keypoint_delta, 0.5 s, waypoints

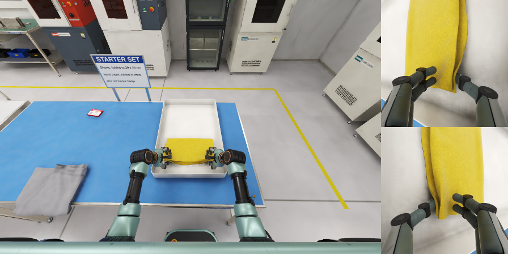R 110 746 390, -32 84 44, 0 -47 88, 30, tips 0 -24 145, 12 23 146, -12 23 146. L -130 745 392, 33 83 44, -1 47 -88, 30, tips 0 24 146, 12 -23 147, -12 -23 147. Base. Head 0 50. Camera 781, 0 77 64, 100 0 0

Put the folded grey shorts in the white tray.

R507484483485494499486500492t500500500i500500500m500500500 L492484484516498490516496499t500501500i500500500m500500500 B500500500
